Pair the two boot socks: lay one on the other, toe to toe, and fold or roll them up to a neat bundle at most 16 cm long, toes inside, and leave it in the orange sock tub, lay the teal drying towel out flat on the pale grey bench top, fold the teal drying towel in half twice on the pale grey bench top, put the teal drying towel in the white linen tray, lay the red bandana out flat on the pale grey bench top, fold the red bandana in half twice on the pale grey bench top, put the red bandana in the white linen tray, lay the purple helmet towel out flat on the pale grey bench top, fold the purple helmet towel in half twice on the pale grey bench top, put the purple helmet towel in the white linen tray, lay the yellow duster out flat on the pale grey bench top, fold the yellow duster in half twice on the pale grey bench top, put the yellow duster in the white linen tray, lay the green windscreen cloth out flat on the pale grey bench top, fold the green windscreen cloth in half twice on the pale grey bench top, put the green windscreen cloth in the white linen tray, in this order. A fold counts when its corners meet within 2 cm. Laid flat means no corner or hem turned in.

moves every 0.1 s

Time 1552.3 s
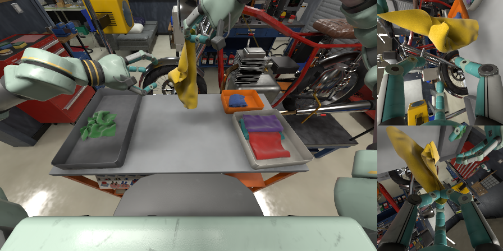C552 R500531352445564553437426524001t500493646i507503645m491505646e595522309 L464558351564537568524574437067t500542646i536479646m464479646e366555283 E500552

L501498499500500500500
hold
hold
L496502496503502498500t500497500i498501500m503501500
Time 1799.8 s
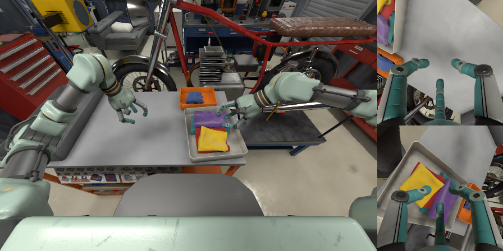C552 R536604339439578514491475596041t500471647i524514647m475514647e626552287 L437606347517598512452519415052t500534647i529483646m471483647e384583297 E500552

R489493492511495506500 L456496499506518516500e479478489
R489493492511495507500 L455496498506519516500e480482486
R489493492510495507500 L454497497505519516500
R489493492510494507500 L453496496505518516500e481488482
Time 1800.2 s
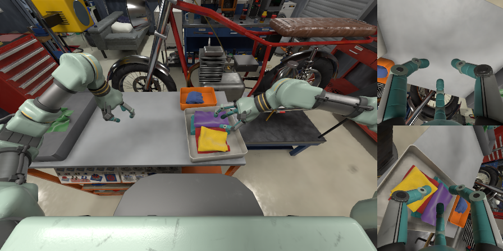C552 R532602337432571520488463592041t500471647i524514647m475514647e628555284 L422606348503599517432514428052t500534647i529483646m471483647e376577293 E500552

R489493493510495506500 L455495496505518515500e482491481
R491495493509495505500 L461496496505515513500
R494495495507497504500 L470496498504512510500
R497497496 L482497498
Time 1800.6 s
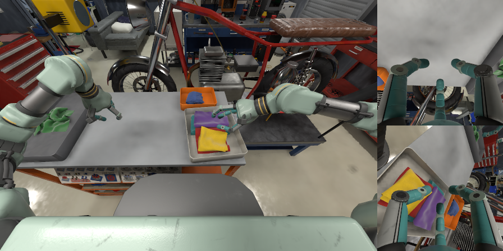C552 R529601335427565522486454588041t500471647i524514647m475514647e629557282 L410605347492597522419507441052t500534647i529483646m471483647e371575287 E500552

L491498499
L498499499500501501500
R500499499
hold
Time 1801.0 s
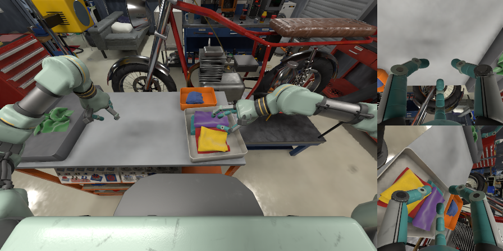C552 R529601335427564523486453587041t500471647i524514647m475514647e630557282 L409605347491597523418506443052t500534647i529483646m471483647e370575285 E500552

hold
hold
hold
hold
L501498499
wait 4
B501505500
B502515500
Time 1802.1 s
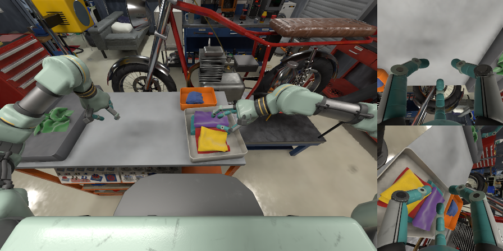C552 R529601335427564523486453587041t500471647i524514647m475514647e629557282 L409604347491597523418506443052t500534647i529483646m471483647e370575286 E500552

B503527500
B505538500
B507548500
L495501499 B508556501
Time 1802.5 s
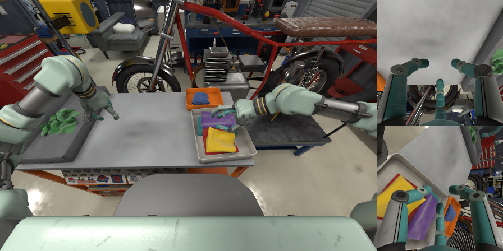C552 R528601335427564523486453587041t500471647i524514647m475514647e627557283 L407604347491597523418506443052t500534647i529483646m471483647e368575286 E500552

B508561501
B508564501
B508566500
B508566500
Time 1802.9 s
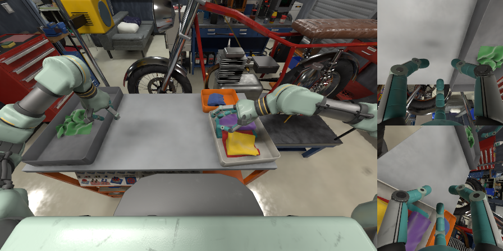C552 R529601335427564523486453587041t500471647i524514647m475514647e630557282 L409605347491597523418506443052t500534647i529483646m471483647e370575285 E500552

B509563500
B508558501
B507551501
B505543500
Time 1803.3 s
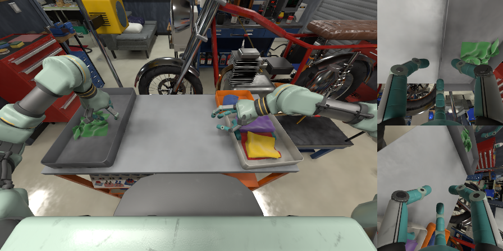C552 R530601335427565523486453587041t500471647i524514647m475514647e631557281 L409605347492597522418506443052t500534647i529483646m471483647e372575285 E500552

B505533500
B503521500
B501509500
hold
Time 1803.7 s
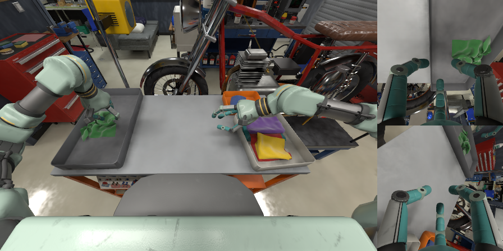C552 R530601335427565523486453587041t500471647i524514647m475514647e632557281 L410605347492597522418506443052t500534647i529483646m471483647e373575286 E500552

hold
hold
hold
hold
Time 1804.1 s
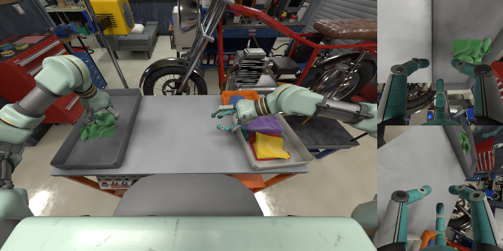C552 R529601335427564523486453587041t500471647i524514647m475514647e629557282 L409604347491597523418506443052t500534647i529483646m471483647e369575286 E500552

hold
hold
hold
hold
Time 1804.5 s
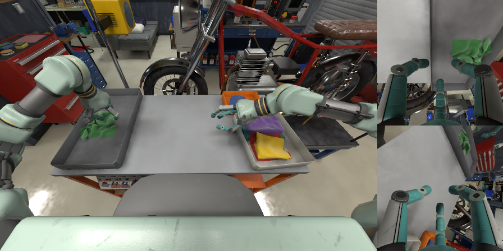C552 R529601335427565523486453587041t500471647i524514647m475514647e630557282 L409605347491597523418506443052t500534647i529483646m471483647e371575286 E500552

L492501498500499502500t500495500i496502500m505503500
L482506497500497505500
L468511496500495508500t500495500i496502500
L458515495500493510500t500496500i496502500m503502500
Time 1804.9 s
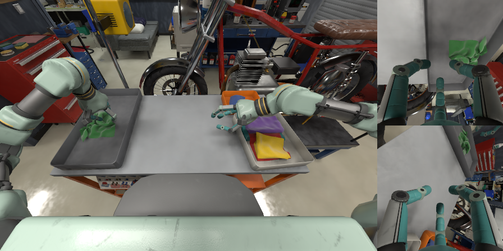C552 R529601335427564523486453587041t500471647i524514647m475514647e629557282 L406606347488597522419504441044t500530647i526485646m475485647e369575284 E500552

L453518494500492512500t500496499i496503499m505503498e493510483
L451521493499492512500t500498500i498501500m501501500e494513483
L452524493499492513500t500495499i495503499m506503498e496515485
L452526495499491512500t500500501i500500501m499499501e498516486
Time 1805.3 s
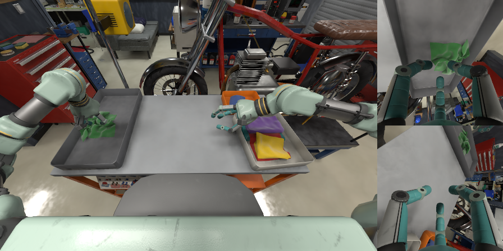C552 R529601335427564523486453587041t500471647i524514647m475514647e630557282 L388613345473594520425492434035t500525646i522487646m478488646e366578278 E500552

L454528496498491512500e501517489
L455529497498490511500
L458532498498491511500t500501500
L461534499498491510500
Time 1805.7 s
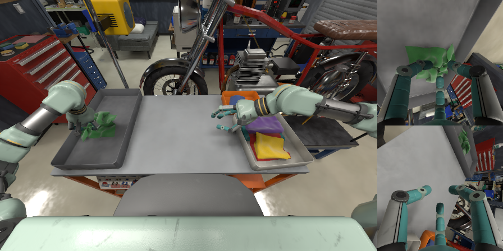C552 R529601335427564523486453587041t500471647i524514647m475514647e630558282 L373623345459590514434482427036t500526647i522487647m478487647e366584274 E500552

L469529500498492509500
L478522499499494507500
L488512499
L494505498500498502500
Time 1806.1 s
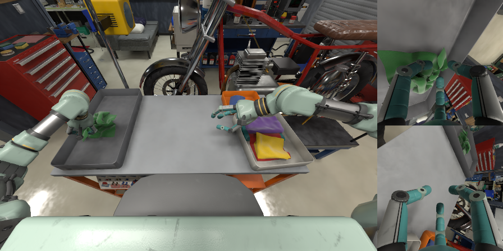C552 R529601335427564523486453587041t500471647i524514647m475514647e630558282 L364632344451587509442475422036t500526647i522487647m477487647e368588273 E500552

hold
L500499499
hold
hold
L503499500501497498500t500503500i502499500m498499500
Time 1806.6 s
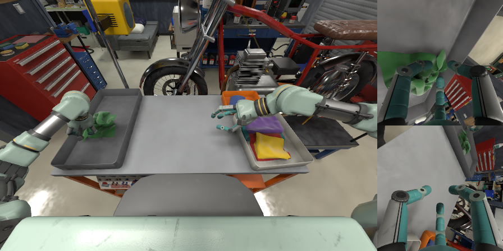C552 R529601335427564523486453587041t500471647i524514647m475514647e630558282 L363632345451587508443475422036t500526647i522487647m477487647e368588273 E500552

L504499501503493496500
L506499503505487494500t500502500i502499500
L507498505507482492500
L509498506507480490500
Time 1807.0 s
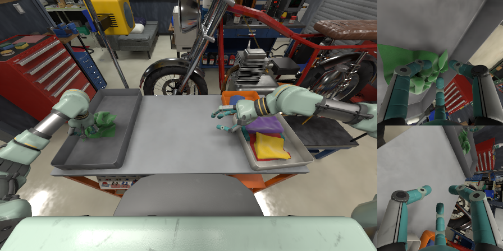C552 R529601335427564523486453587041t500471647i524514647m475514647e630558282 L364633345454588507449480416041t500529647i524486647m476486647e369588275 E500552

L509498506508479490500
L509499506508479489500
L509500505508479490500
L509499506508479489500e506504507
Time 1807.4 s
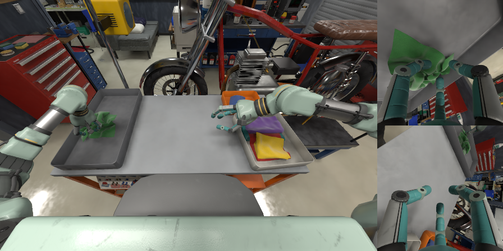C552 R529601335427564523486453587041t500471647i524514647m475514647e630558282 L368633348464593505471494404041t500529647i525486647m476486647e370588277 E500552

L510500506508479490500
L510500506507479490500
L510501505507478490500
L510501505505478491500
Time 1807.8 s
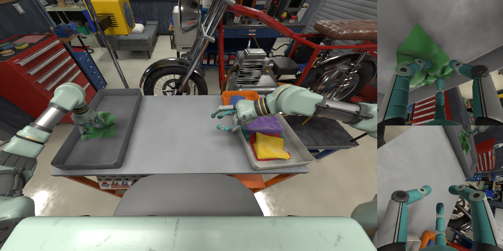C552 R529601335427564523486453587041t500471647i524514647m475514647e630558282 L371633350473596505492503400041t500529647i525486647m476486647e371589279 E500552

L510503505504477491500
L511504506502477492500
L512505506501477492500
L511506506501477492500
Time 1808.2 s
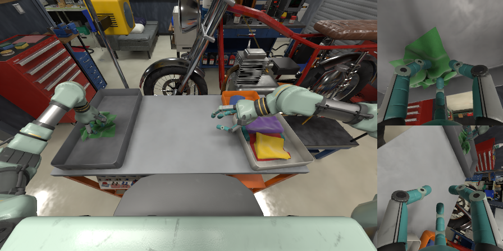C552 R529601335427564523486453587041t500471647i524514647m475514647e630558282 L375635352482598503521506402041t500529647i525486647m476486647e373588281 E500552

L511507505501477492500
L511508506501476492500
L511509506501476493500
L511511506501476493500
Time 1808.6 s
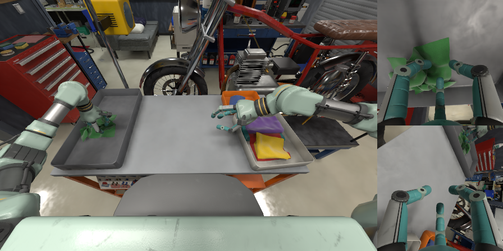C552 R529601335427564523486453587041t500471647i524514647m475514647e630558282 L378638354491600500547504412041t500529647i525486647m476486647e375589284 E500552

L511511505502478493500
L511510503502481494500
L508507501501485495500e507508504
L505504500
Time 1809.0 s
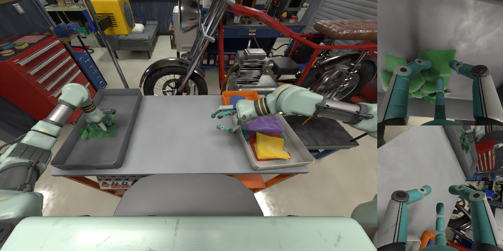C552 R529601335427564523486453587041t500471647i524514647m475514647e630558282 L382642355498600500566501425041t500529647i525486647m476486647e377590285 E500552

hold
hold
hold
L501500498
L501503498
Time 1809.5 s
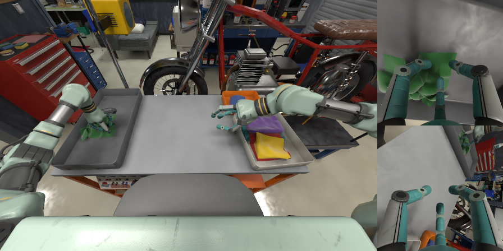C552 R529601335427564523486453587041t500471647i524514647m475514647e630557282 L382643355499600500568500427041t500529647i525486647m476486647e378591286 E500552

L501507498
L501510498
L501511498
L501511498
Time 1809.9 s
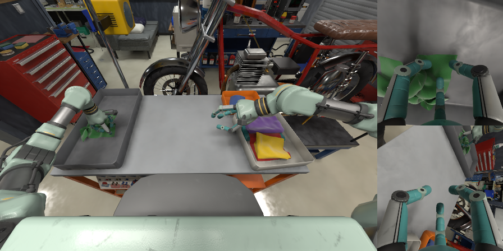C552 R529601335427564523486453587041t500471647i524514647m475514647e630557282 L383645355499600500568500427041t500529647i525486647m476486647e378593285 E500552

L500509498
L500507499
hold
hold
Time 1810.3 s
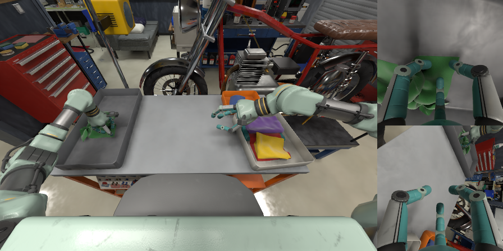C552 R529601335427564523486453587041t500471647i524514647m475514647e630557282 L383649355499600500568500427041t500529647i524486647m476486647e379594285 E500552

hold
Lt500495500i496502500m504502500
Lt500494500m505503500
Lt500494500i495502500
Lt500494500i496502500m505503500
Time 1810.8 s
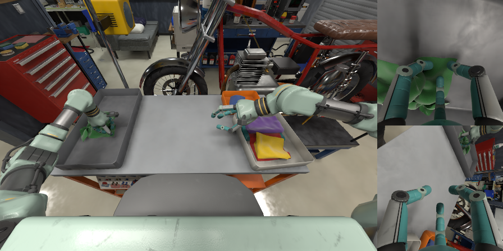C552 R529601335427564523486453587041t500471647i524514647m475514647e630557282 L382649355499600500568500427032t500523647i521488647m479488647e379594285 E500552

Li496503500
Lt500494498i493504497m508505497
Lt500488495i485509493m515509492
Lt500485493i482510490m518511490
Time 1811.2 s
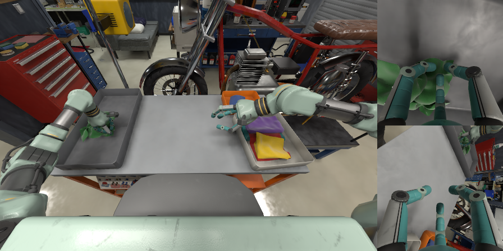C552 R529601335427564523486453587041t500471647i524514647m475514647e630557282 L382649355499600500568500427019t500518646i516491645m485491646e379594285 E500552

Lt500491496i489506494m511507494
Lt500497499i496501499m504502499
Lt500500501i499500501m501501501
Lt500501501i501498502m499500501
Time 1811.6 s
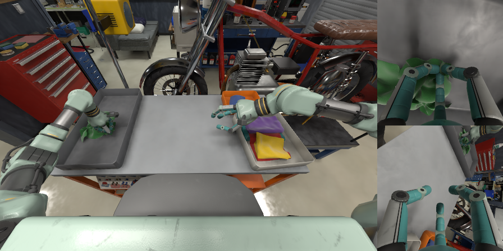C552 R529601335427564523486453587041t500471647i524514647m475514647e630557282 L383649355499600500568500427006t500512645i509495643m491495644e379594285 E500552

Lt500501501i502498502m498499501
Lm498499502
Lt500501501i502498502m498499502
Lt500499500i500500501m501501500
Lt500494497i493504496m508505495
Lt500488494i485509490m515509490
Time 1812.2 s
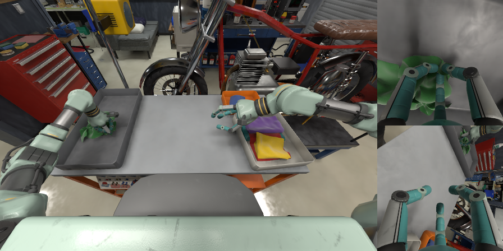C552 R529601335427564523486453587041t500471647i524514647m475514647e630557282 L383649355499600500568500427007t500512645i510494645m491495644e379594285 E500552

Lt500488494i484509490m516509490
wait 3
Lt500489495
hold
Lt500489494
Lt500489494
